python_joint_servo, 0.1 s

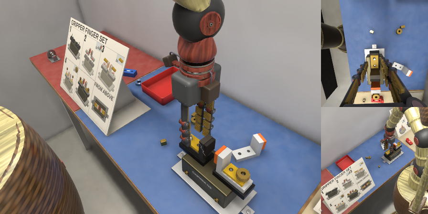R joints 34 16 41 99 1 23 71, 425 -269 146, 0 1 -100, 96 -27 0, 43. Torso joints 407. Camera 100 -436 554, 58 47 -66, 57 -82 -9
arm.servo_j([0.602, 0.283, 0.716, 1.735, 0.010, 0.409, 1.233])
arm.gripper.move(0.043)
torso.move(0.407)

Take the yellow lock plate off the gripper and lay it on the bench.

arm.servo_j([0.601, 0.308, 0.730, 1.724, 0.010, 0.380, 1.233])
